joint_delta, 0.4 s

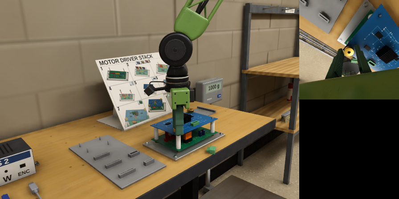R joints -14 47 100 0 33 166, 862 197 873, 0 0 -100, 46 -89 0, 32. Torso joints 662. Base. Camera 649 840 1157, 41 -88 -26, -91 -41 -5

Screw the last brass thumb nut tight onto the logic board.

R500500500500499148500 B500500500
